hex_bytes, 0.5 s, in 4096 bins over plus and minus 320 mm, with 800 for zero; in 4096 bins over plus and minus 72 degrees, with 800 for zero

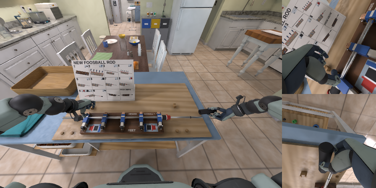R 437 519 327, -78 33 53, 12 91 -39, 15, tips 13 21 104, 12 58 105, 5 38 53, -8 36 47. L -295 474 300, 0 100 0, -32 0 -95, 24, tips 13 -14 91, 14 -65 91, 6 -36 63, -8 -34 55. Base. Camera 1410, 0 73 68, 100 0 0

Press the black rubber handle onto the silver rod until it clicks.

7B887F7568348298C4FE58008008008008008008008008008008008008027FF7FF800800800B148008008008008008008008008008008008007FF801801
